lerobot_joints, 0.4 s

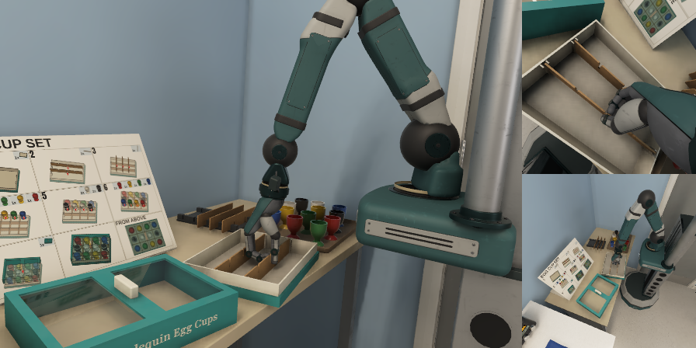R joints -27 24 140 11 19, 315 159 28, -53 -5 -84, 83 13 -54, 0, tips 18 50 120, 22 59 104, 5 63 109. Torso joints 618. Base. Camera -95 908 354, 52 -84 -16, -84 -53 6
{"j1.pos": -27.2, "j2.pos": 24.4, "j3.pos": 139.8, "j4.pos": 11.0, "j5.pos": 19.3, "grip.pos": 0, "thumb_x.pos": 18.1, "thumb_y.pos": 50.0, "thumb_z.pos": 120.4, "index_x.pos": 21.6, "index_y.pos": 59.4, "index_z.pos": 104.5, "middle_x.pos": 5.3, "middle_y.pos": 62.9, "middle_z.pos": 109.3, "t1.pos": 618.1, "forward.pos": 0.0, "left.pos": 0.0, "turn_left.pos": 0.0}

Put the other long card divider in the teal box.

{"j1.pos": -26.4, "j2.pos": 25.3, "j3.pos": 137.6, "j4.pos": 11.7, "j5.pos": 27.2, "grip.pos": 0, "thumb_x.pos": 19.5, "thumb_y.pos": 63.3, "thumb_z.pos": 113.4, "index_x.pos": 21.6, "index_y.pos": 56.4, "index_z.pos": 104.6, "middle_x.pos": 5.1, "middle_y.pos": 60.5, "middle_z.pos": 108.6, "t1.pos": 618.1, "forward.pos": 0.1, "left.pos": 0.0, "turn_left.pos": 0.0}
